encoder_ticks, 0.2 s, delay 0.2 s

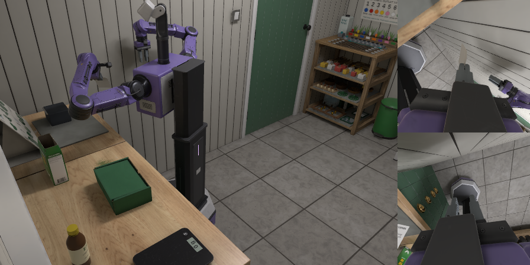R joints 132 63 77 121 -17 -127 129, 384 -230 221, 0 -1 -100, -42 -91 1, 28. L joints 160 87 47 140 -43 -70 105, 381 159 228, 35 -61 -71, 36 -61 70, 0. Torso joints 707. Base. Camera -954 1337 904, 43 -74 -52, -86 -51 1
3545,2767,2922,3423,1859,601,3511,28,3871,3036,2584,3646,1554,1248,3239,0,707,0,0,2048

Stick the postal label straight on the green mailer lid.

3545,2768,2922,3422,1859,601,3510,28,3871,3034,2584,3647,1553,1249,3240,0,707,0,0,2165
